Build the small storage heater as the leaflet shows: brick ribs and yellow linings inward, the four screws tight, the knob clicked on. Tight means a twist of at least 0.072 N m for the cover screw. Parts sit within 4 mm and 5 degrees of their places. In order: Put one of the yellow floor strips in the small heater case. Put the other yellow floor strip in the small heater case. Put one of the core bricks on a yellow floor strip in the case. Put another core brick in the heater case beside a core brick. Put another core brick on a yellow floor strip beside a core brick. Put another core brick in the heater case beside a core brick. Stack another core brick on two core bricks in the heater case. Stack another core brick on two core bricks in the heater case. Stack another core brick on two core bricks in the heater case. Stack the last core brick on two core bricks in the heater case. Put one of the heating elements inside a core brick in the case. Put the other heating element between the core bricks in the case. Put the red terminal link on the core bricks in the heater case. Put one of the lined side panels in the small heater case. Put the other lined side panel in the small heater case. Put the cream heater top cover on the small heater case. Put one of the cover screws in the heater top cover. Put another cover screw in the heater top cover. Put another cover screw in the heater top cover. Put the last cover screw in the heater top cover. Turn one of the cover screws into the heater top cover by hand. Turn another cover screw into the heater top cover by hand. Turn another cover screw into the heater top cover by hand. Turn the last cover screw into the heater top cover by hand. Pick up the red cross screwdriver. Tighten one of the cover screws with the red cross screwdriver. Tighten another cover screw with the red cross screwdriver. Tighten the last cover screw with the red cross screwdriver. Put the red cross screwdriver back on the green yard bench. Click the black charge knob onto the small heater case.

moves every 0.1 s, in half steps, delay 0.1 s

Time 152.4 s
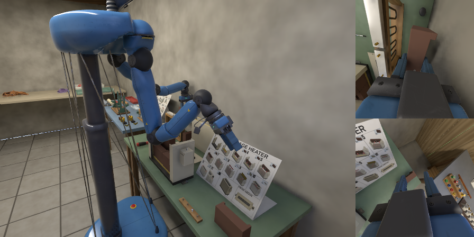C519 R558584410555576467507456411047e474592459 L513618660500600500585500552040e453561606

R497456496e500460500 L498444498e500458502
R497458496e498460500 L500444498e500458500
R497456496e498460500 L499444496e500458500
R497454496e500458500 L499442496e500458500
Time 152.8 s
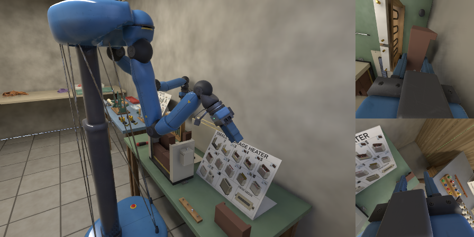C519 R558575410555576467507456411047e474583459 L513609660500600500585500553040e453552607

R497452496e502458500 L497440496e500458502
R497454496e500460500 L498442498e500458502
R497462496e496460503 L498450498e500458502
R497472496e491464506 L497458496e500462500
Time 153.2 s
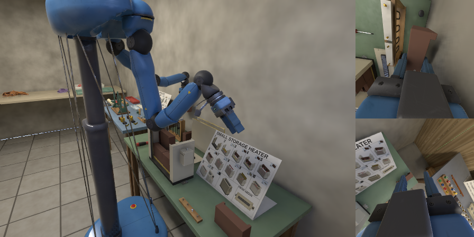C519 R558566410555576467507456411047e474574459 L513600660500600500585500552040e453543607

R497482496e494478503 L497468496e500476500
R497490496
hold
hold
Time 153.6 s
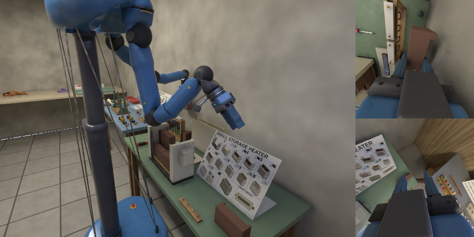C519 R558563410555576467507456411047e473569460 L513596660500600500585500553040e452538606

hold
hold
hold
B497496500
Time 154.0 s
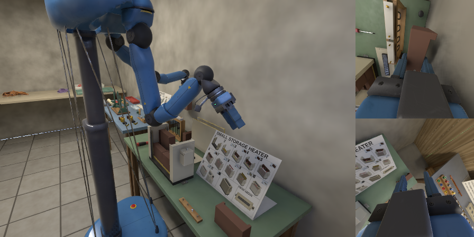C519 R558562410555576467507456411047e473569460 L513596660500600500585500553040e452538606

B493491500
B488485500
B485481500
B481476500
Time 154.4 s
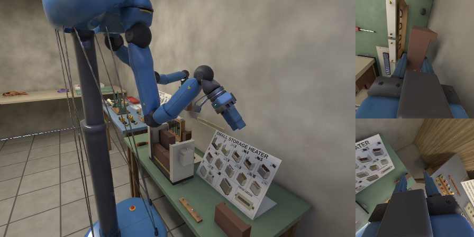C519 R558562405555576466507455411047e472569455 L512597655500600500585500553040e452538602

B478472499
B475468499
B473466500
B471464500
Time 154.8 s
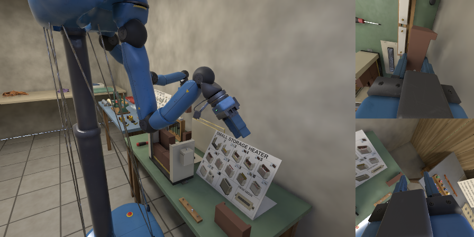C519 R556562387555576467507456411047e471569440 L511596637500600500585500552040e451538586

B469462500
B468461500
B469461500
B469461499
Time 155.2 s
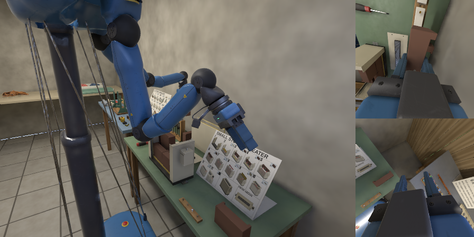C519 R553562365555576467507456411047e468569419 L508596616500600500585500552040e448538565

L500484498 B470462500
B472464500
B474467500
B476470499
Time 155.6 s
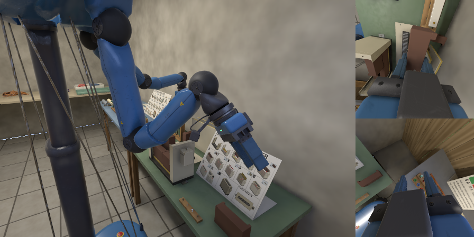C519 R551562344555576467507456411047e466569397 L506596594500600500585500552040e446538544

B479474500
B482478500
B486482500
B490487500
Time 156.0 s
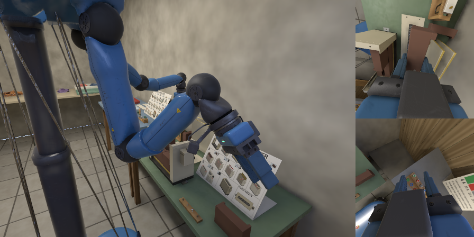C519 R549562330555576467507456411047e464569382 L504596580500600500585500552040e444538528

B494493500
hold
hold
hold
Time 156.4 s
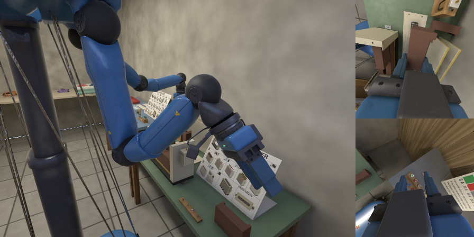C519 R548562326555576467507456411047e463569377 L504596576500600500585500552040e443538524

hold
hold
hold
R497498493 L502484487500512500500
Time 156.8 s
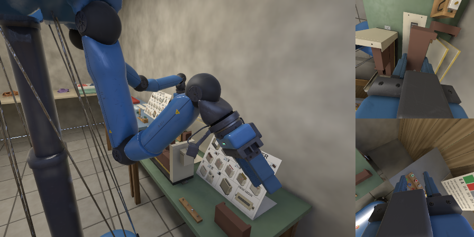C519 R548562327555576466507456411047e463569377 L504596577500600500585500552040e443538524

R497498496 L506488480500526500500
L513490471500540500500
L518488464500554498500
L520486457500560498500
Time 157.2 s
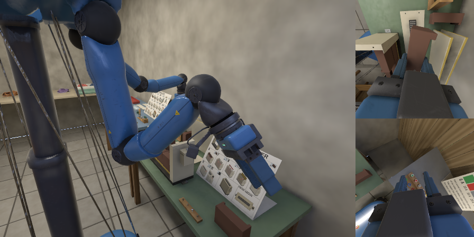C519 R548563327555576467507456411047e463569377 L506597573500600500595500530040e444539522

L520486453500562500500
L518486454500562500500
L516486454500562500500
L516488456500562500500
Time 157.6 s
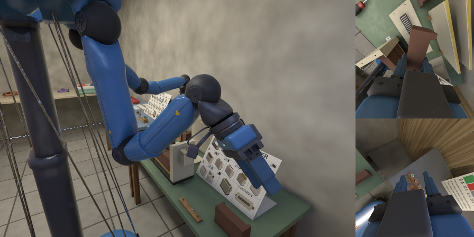C519 R548563327555576467507456411047e463569377 L511598563500600500598500482040e445541517

L516488456500562498500
L514486457500560498500
L512486455500560500500
L512486455500562500500
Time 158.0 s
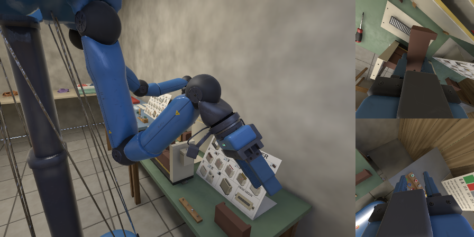C519 R548563327555576467507456411047e463569377 L514598554500600500578499438040e446544512

L512488455500562500500
L512486455500562498500
L509486453500562498500
L507488454500562500500
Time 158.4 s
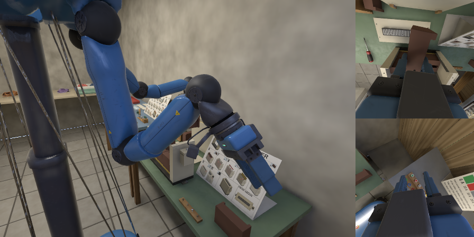C519 R548563327555576467507456411047e463569377 L517599545500600499545499411040e446545508

L508488456500562500500
L508486456500562500500
L505486454500562500500
L503486455500562500500
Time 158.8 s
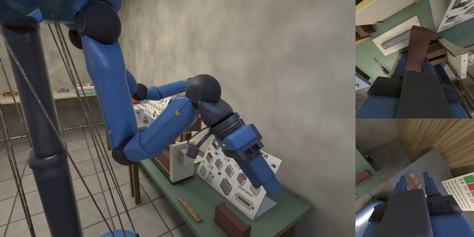C519 R548563327555576467507456411047e463569377 L520600534500600499492499400040e446547503

L503488455500562500500
L503486455500562498500
L501486455500562498500
L502486457500560500500
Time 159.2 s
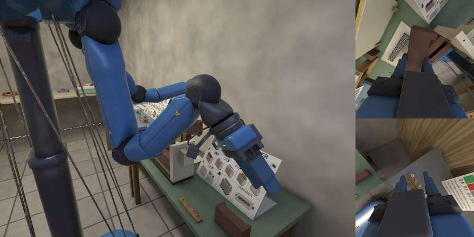C519 R548563327555576467507456411047e463569377 L521600524500600499446499416040e446549498

L500486457500558500500
L499486465500546500500
L499486476500530500500
L498486490500514500500
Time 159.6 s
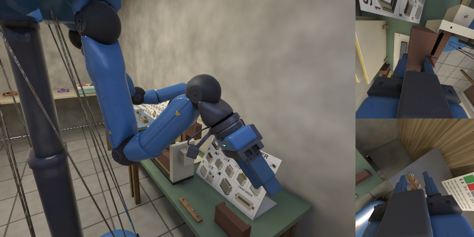C519 R548563327555576467507456411047e463569377 L521600516500600499418499443040e445551494

hold
hold
L498484498
L498484498502502500500
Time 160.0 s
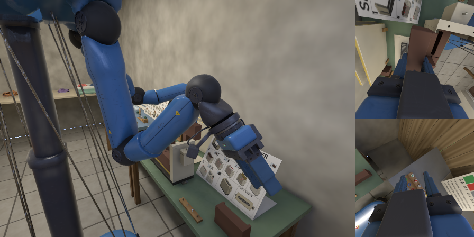C519 R548563327555576467507456411047e463569377 L521601516499600499416499446040e445551494

hold
hold
hold
hold
hold
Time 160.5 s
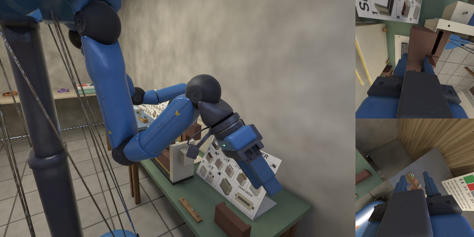C519 R548563327555576467507456411047e463569377 L521601516499600500415499447040e445551494

hold
hold
L496486499
hold
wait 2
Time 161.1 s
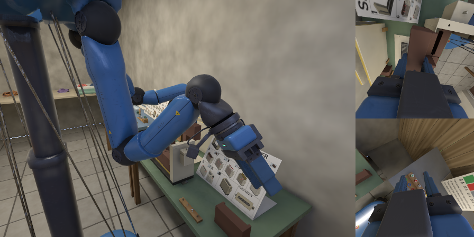C519 R548563327555576467507456411047e463569377 L521601516499600500415499447040e445551494

L484482491
L466482484
L442484473
L422482464502500500500
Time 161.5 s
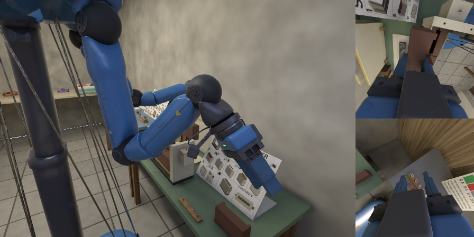C519 R549563327555576467507456411047e463569377 L517600514501600500415501447040e441554493

L403486453500504508500
L405494449
L436506453
L481524467
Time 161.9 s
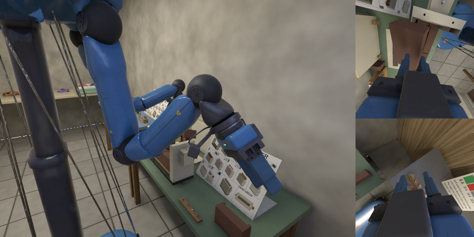C519 R548563327555576467507456411047e463569378 L501599507503600503417504444021e426563487

L507522482
L516510497499504504500
L516502501
L512500500
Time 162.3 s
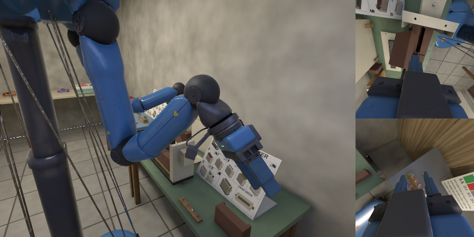C519 R548563326555576467507456411047e463569377 L502602503500600502415501447000e426563486

L504502497
L497510496
L495528497
L498546500
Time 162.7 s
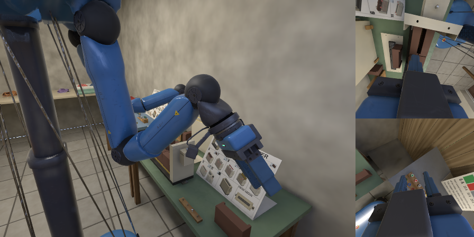C519 R548563326555576467507456411047e463569377 L503605503500600502415500447000e428563486

L502558502
L502562502
L500556502
L498546500
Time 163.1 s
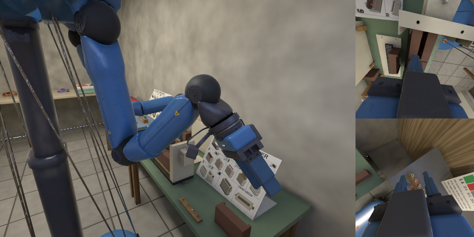C519 R548563326555576467507456411047e463569377 L503619503499600501415500447000e426563485

L496530499
L496516499
L498504500
hold
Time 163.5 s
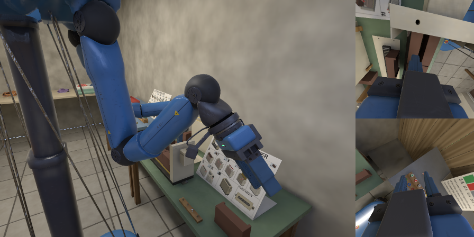C519 R548563326555576467507456411047e463569377 L503626503499600502415500447000e425563485

hold
L500496500
R500496502 L500492500500500500518
R503504514500496502500 L500476500
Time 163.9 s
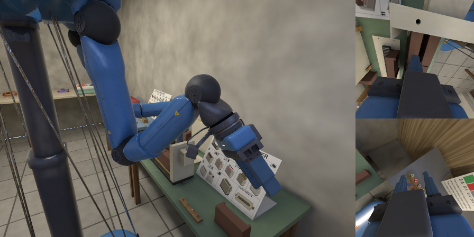C519 R548563326555576467507456411047e463569377 L503626503499600502415500447000e425564485

R508514529503492506500 L500454500500500500540
R515528554506486511500 L501432504500500500540
R519540576507482513500 L503424514500500500540
R517544586507478515500 L511454545500500500529
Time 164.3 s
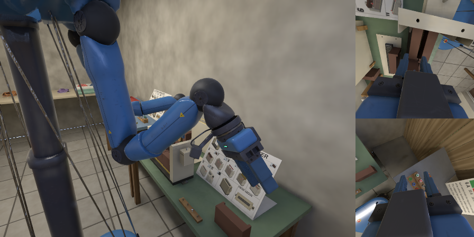C519 R550567333554580472515459410047e463569379 L503618503500600502415501447033e425563485

R511546590507478517500 L517492580498500500517
R505546591507478517500 L515516597
R499546592505476517500 L509526602
R493544591505476517500 L501528602
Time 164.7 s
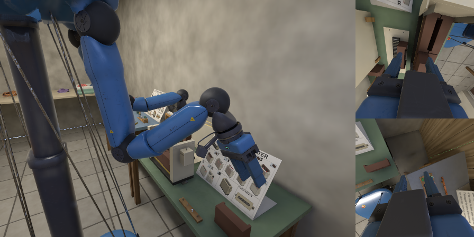C519 R553580355546588486536467413047e461569382 L506615521499600500415500447065e431560492

R488544588506476519500 L493526601500498500504
R482544585504478520500 L484524599
R479540579503478518500 L480522596502500498500
R481530561502482512500 L482518575
